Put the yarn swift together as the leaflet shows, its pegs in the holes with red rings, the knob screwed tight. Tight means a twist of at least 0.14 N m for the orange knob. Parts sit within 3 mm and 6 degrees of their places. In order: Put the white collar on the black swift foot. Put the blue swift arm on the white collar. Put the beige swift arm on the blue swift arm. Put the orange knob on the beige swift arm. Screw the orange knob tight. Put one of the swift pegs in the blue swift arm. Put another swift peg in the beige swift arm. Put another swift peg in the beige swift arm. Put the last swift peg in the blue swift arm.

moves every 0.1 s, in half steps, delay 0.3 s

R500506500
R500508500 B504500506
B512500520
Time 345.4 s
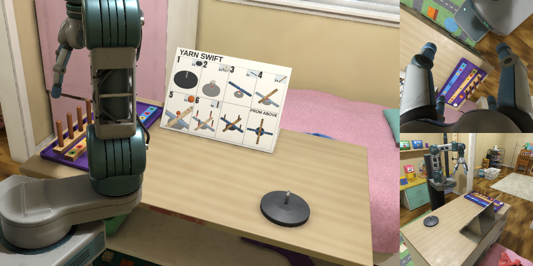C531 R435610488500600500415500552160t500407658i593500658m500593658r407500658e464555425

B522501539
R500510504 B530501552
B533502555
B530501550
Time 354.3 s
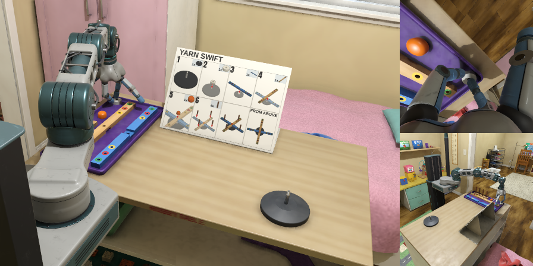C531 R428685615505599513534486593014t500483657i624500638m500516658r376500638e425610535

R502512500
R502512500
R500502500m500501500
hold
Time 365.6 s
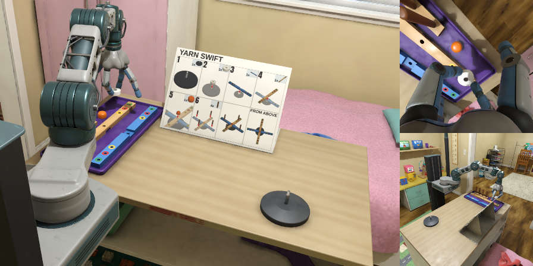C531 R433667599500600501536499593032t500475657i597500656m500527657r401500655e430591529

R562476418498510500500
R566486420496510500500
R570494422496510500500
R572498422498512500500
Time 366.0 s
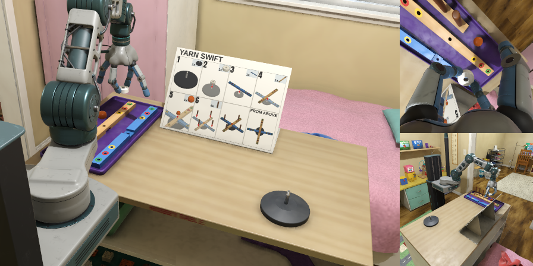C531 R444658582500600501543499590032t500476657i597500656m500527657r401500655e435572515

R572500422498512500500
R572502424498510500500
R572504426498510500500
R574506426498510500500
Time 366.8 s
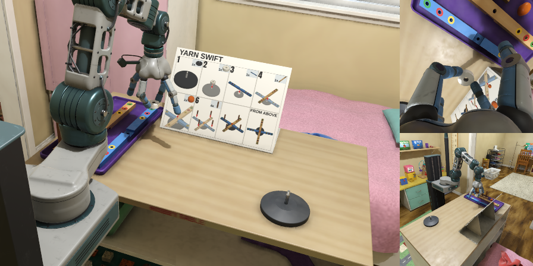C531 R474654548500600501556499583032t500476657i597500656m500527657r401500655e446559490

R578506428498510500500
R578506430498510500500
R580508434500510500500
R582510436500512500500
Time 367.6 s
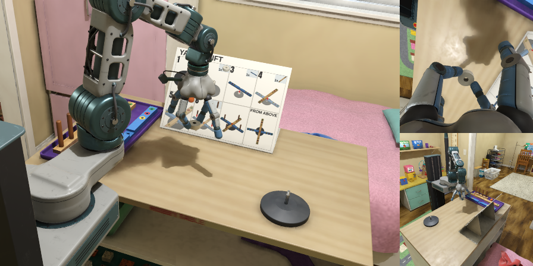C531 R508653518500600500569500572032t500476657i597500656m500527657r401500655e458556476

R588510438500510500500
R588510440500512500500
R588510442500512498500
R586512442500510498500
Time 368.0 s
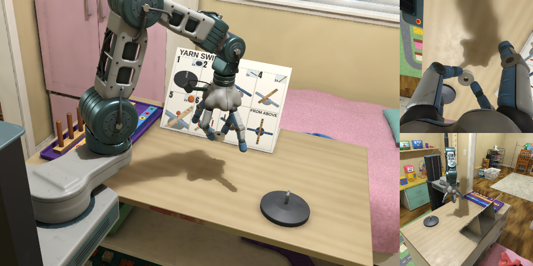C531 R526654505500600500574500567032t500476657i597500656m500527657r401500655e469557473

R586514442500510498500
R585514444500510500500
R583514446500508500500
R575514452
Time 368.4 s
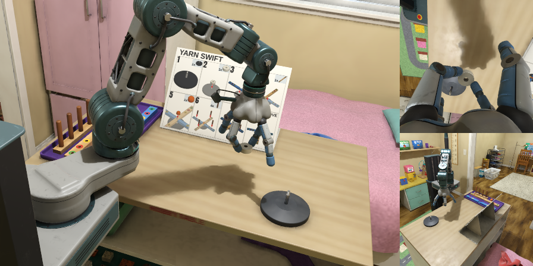C531 R544655492500600500579500561032t500476657i597500656m500527657r401500655e482560469

R567512458500502498500
R555512463
R547512469
R537512477
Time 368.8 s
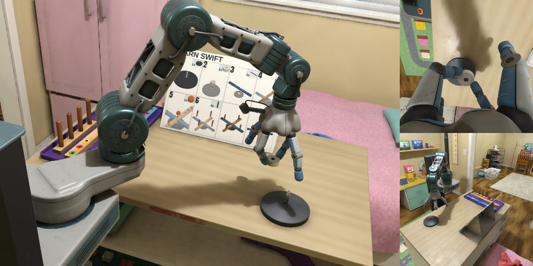C531 R562656481499600500582501558032t500476657i597500656m500527657r401500655e496565465

R531510481
R520510487
R512508492
R504508498
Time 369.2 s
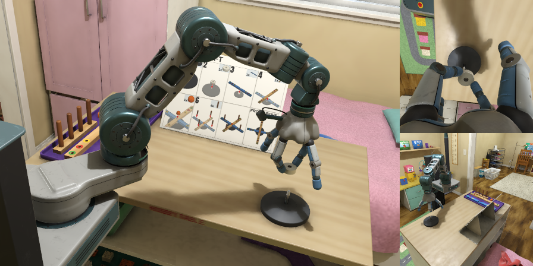C531 R571657475499600500582501557032t500476657i597500656m500527657r401500655e504569461

hold
hold
R500522498
R500540498
R502554498
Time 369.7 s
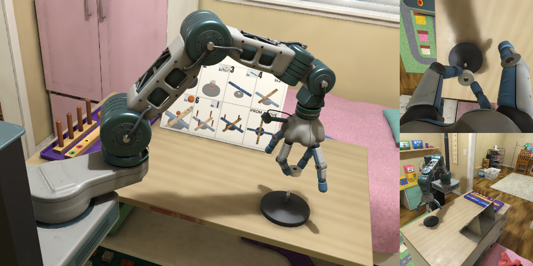C531 R573657473500600500582500557032t500476657i597500656m500527657r401500655e506570460

R500560498
R500556500
R498546500
R498528500
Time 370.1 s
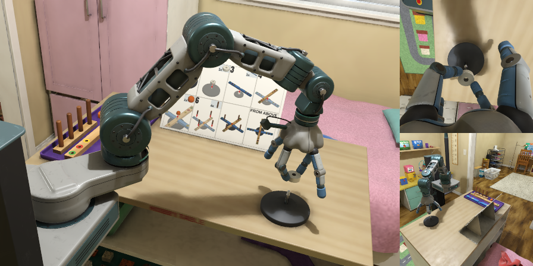C531 R574663473500600500582500557032t500476657i597500656m500527657r401500655e508572460

hold
R500508500
hold
hold
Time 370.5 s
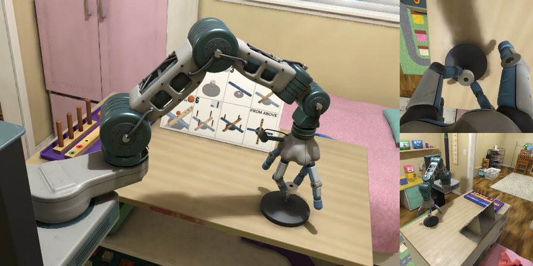C531 R573671473500600500582500557032t500476657i597500656m500527657r401500655e511574461

R500508498
R500510498
R500512498
R500512498
R498514498
R498516498
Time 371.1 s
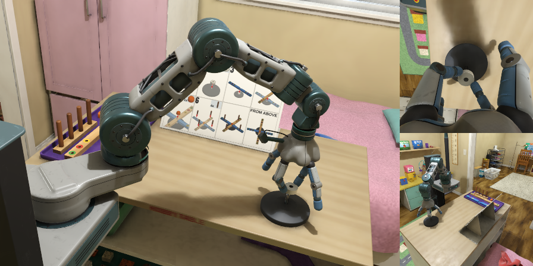C531 R574672472500600500582500557032t500476657i597500656m500527657r401500655e511574461

R500516498
R500518498
R500518498
R500518498
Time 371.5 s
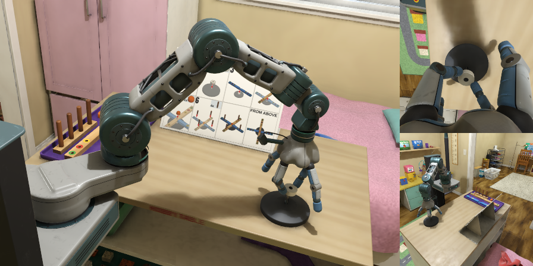C531 R573673472500600500582500557032t500476657i597500656m500527657r401500655e511574461

R500518498
R500518498
R500500498
hold
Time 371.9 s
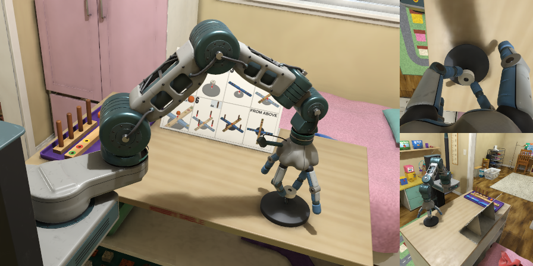C531 R573675472500600500582500557032t500476657i597500656m500527657r401500655e512575461

hold
hold
hold
hold
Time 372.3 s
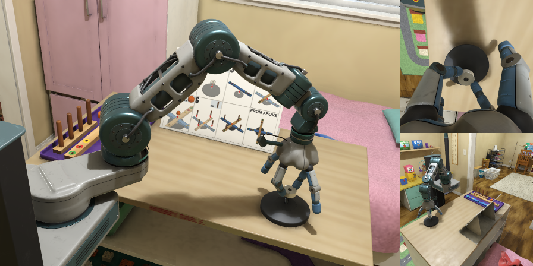C531 R573674472500600500582500557032t500476657i597500656m500527657r401500655e511575461

hold
R500506500
R500508500
R500510500
R500510502
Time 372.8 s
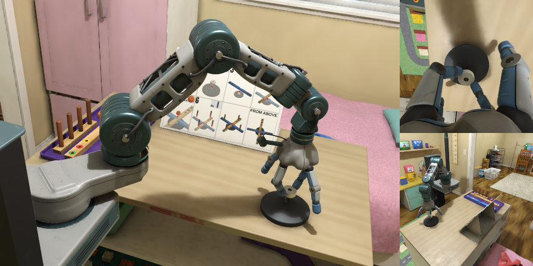C531 R573674472500600500582500557032t500476657i597500656m500527657r401500655e511575461

R500512500
R500514500
hold
R500512500t500508497m500485494r501500501
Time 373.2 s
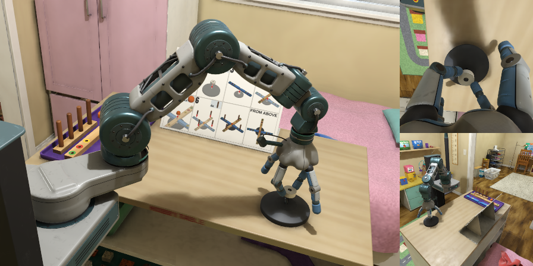C531 R573675472500600500582500557032t500476657i597500656m500527657r401500655e511575461

R502512500
R502514500
R500516500
R500518500
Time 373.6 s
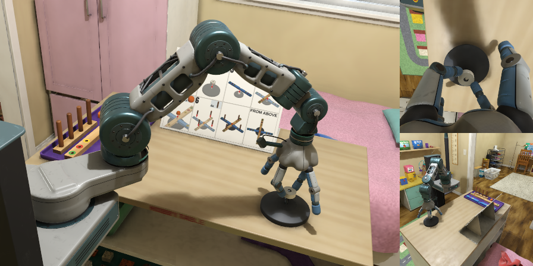C531 R573675472500600500582500557032t500476657i597500656m500527657r402500656e512575461

R500500500r499500499
hold
hold
Rr501500500
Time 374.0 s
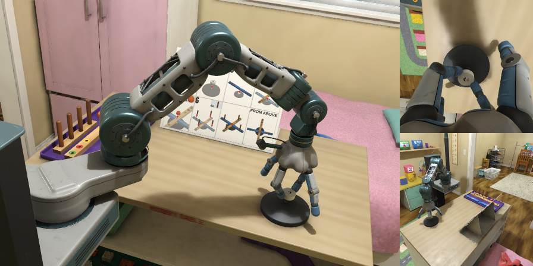C531 R573677473500600500582500557032t500475657i597500656m500526657r402500656e512576461

hold
hold
hold
R500510502
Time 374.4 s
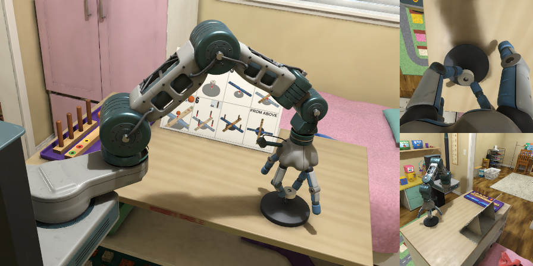C531 R573675472500600500582500557032t500475657i597500656m500526657r402500655e512575461

hold
R500510502
R500510502
R500510502
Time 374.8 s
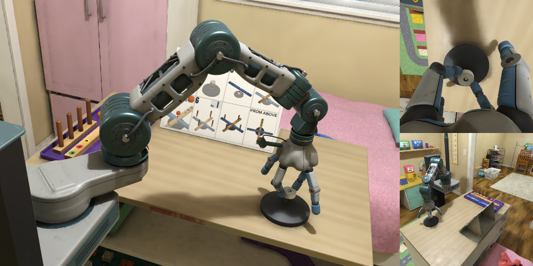C531 R573676473500600500582500557032t500475657i597500656m500526657r403500656e512575461

R500510502
hold
R500510500
hold
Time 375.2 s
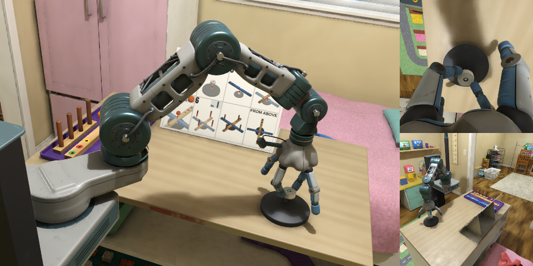C531 R573676473500600500582500557032t500475657i597500656m500526657r403500656e512576461

hold
hold
hold
hold
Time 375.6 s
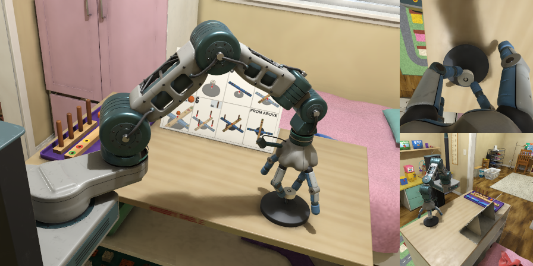C531 R573676473500600500582500557032t500475657i597500656m500526657r403500656e512576461

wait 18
R500512500
hold
hold
R502510500
R502510500
R500512500
R500512500
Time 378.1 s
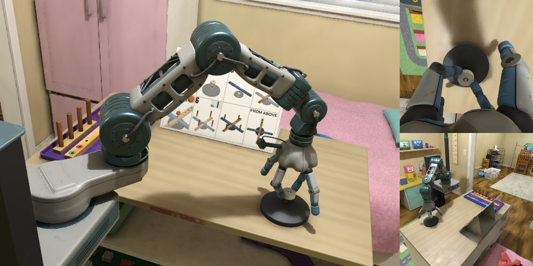C531 R573676473500600500582500557032t500475657i597500656m500526657r403500656e512576461

hold
R500510500
R500512500
R500514500
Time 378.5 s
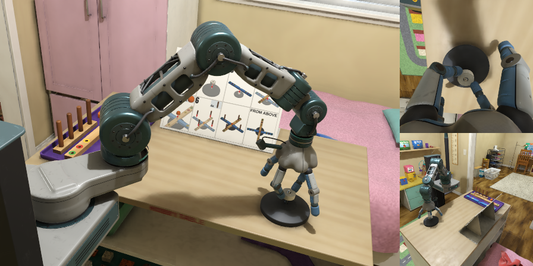C531 R573677473500600500582500557032t500475657i597500656m500526657r403500656e512576461

hold
R500512500
R502514500
hold
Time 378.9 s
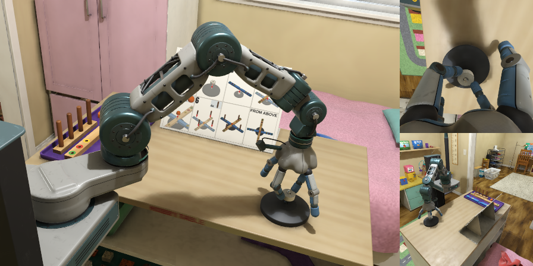C531 R573678473500600500582500557032t500475657i597500656m500526657r403500656e513576461

R500512500
R500512500
hold
R500510500
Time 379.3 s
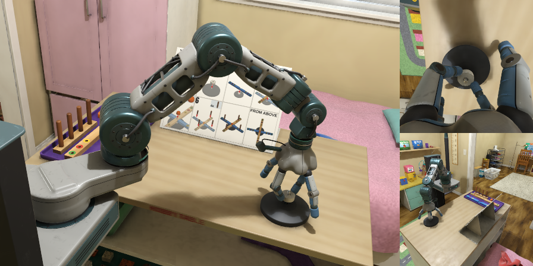C531 R573679473500600500582500557032t500475657i597500656m500526656r403500656e513577461

R500512500
R500514500
R500512500
R500512500
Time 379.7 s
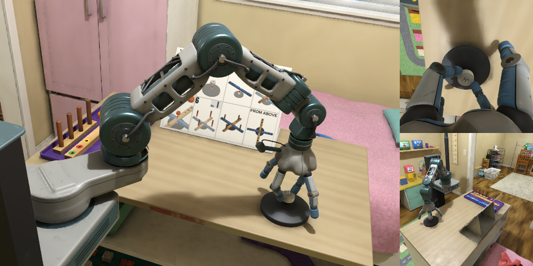C531 R573679473500600500582500557032t500475657i597500656m500526657r403500656e513577462

R502512500
R502512500
R500512500
R500512500
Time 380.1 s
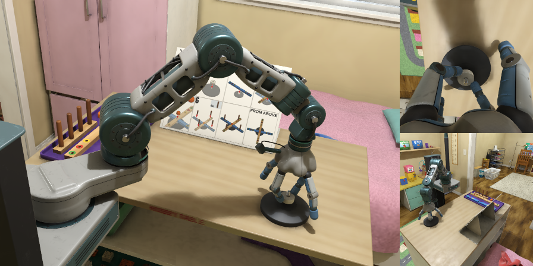C531 R573680473500600500582500557032t500475657i597500656m500526657r403500656e513577462

hold
R500510500
hold
R500512500
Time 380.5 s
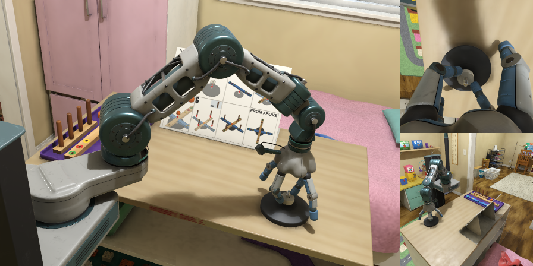C531 R573681473500600500582500557032t500475657i597500656m500526657r403500656e514578462

R500512500
R502512500
R502512500
R500514500
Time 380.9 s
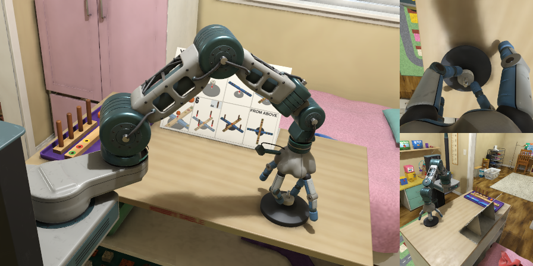C531 R573682473500600500582500557032t500475657i597500656m500526657r403500656e514578462

hold
hold
hold
R500510500
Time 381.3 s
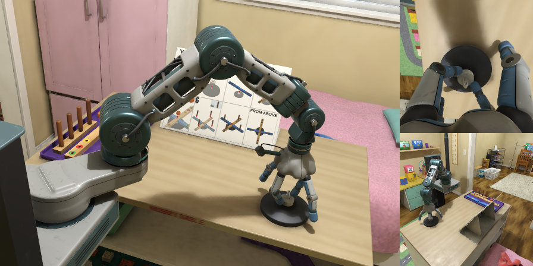C531 R573683473500600500582500557032t500475657i597500656m500526657r403500656e514578462

R500512500
R500514500t500510496m500487495
R500514500
R502512500
R502512500
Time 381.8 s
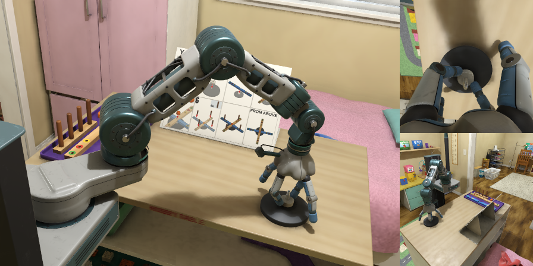C531 R573683473500600500582500557032t500475657i597500656m500526657r403500656e515579462

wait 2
R502510500
R500508500
R500510500
hold
R500512500
R500514500
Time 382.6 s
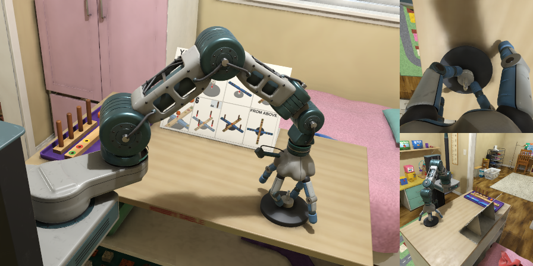C531 R573684473500600500582500557032t500475657i597500656m500526657r403500656e515579462

hold
R500510498
R498510500
R498510502
R500506502
R502508502
R502508502
R502506502
hold
R502510502
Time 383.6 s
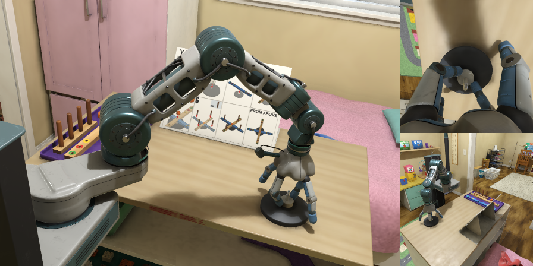C531 R573684473500600500582500557032t500475657i597500656m500526657r403500656e515579462

R502512502
R500514500
hold
R500514500
hold
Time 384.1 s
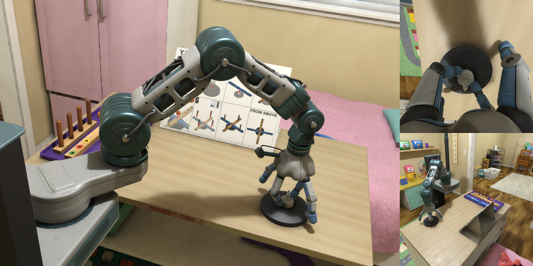C531 R573684473500600500582500557032t500475657i597500656m500526657r403500656e515579462

R502512500
R504510498
hold
R504508498
R502506496
R500508498
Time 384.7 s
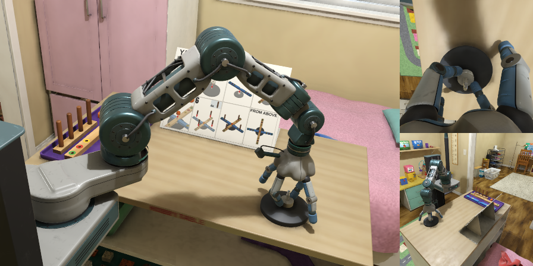C531 R573684473500600500582500557032t500475657i597500656m500526657r403500656e515579462

R500510498
R500512498
R500514498
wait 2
R500510496
R498510496
R498510496
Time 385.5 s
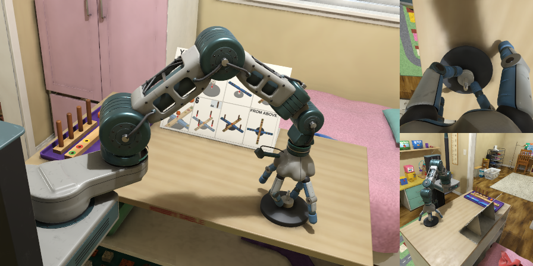C531 R573684473500600500582500557032t500475657i597500656m500526657r403500656e515579462

R498508498
hold
R500510500
R500512500
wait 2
R498512500
R500510502
R500510504
R500510504
R502506504
R502508506
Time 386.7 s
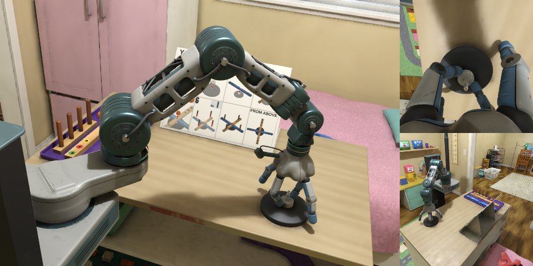C531 R573684473500600500582500557032t500476657i597500656m500526657r403500656e515579462

R504508504
R504504502
R502506502
R502510500
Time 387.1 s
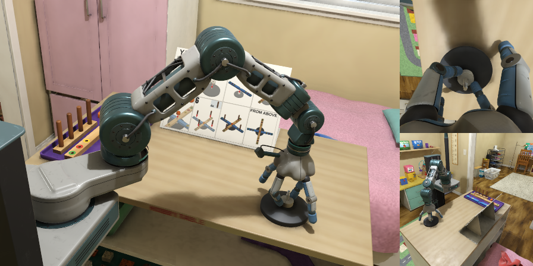C531 R573684473500600500582500557032t500475657i597500656m500526657r403500656e515579462

R502512500
R500514502
R500514502
R502514500
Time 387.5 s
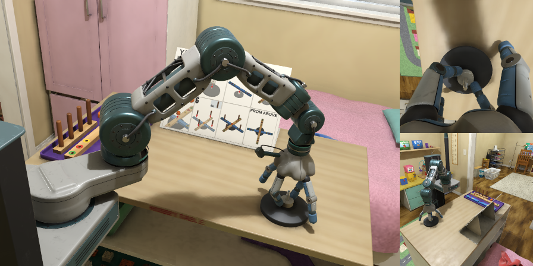C531 R573684473500600500582500557032t500475657i597500656m500526657r403500656e515579462

R504512500
R502510500
R500510500
hold
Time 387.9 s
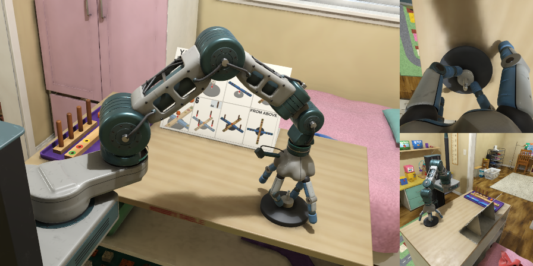C531 R573684473500600500582500557032t500475657i597500656m500526657r403500656e515579462

R500512500
R500514500
hold
R500510498
R500510500
hold
R500512500
R500514500
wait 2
R498512500
R500510500
hold
R500508498
R500508500
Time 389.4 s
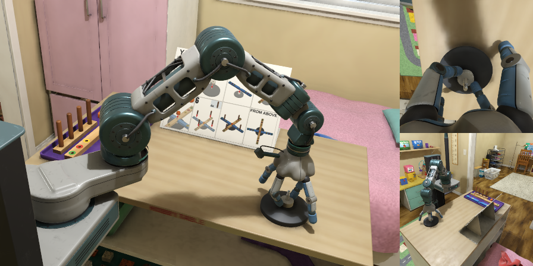C531 R573684473500600500582500557032t500475657i597500656m500526657r403500656e515579462

R502506500
hold
R500508500
R500510500
R500512500
R500514500
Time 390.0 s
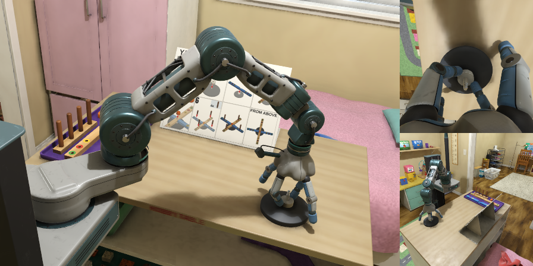C531 R573684473500600500582500557032t500475657i597500656m500526657r403500656e515579462

R500514500
hold
R502512500
R500510500
hold
R502508500
R502506500
hold
R502506500
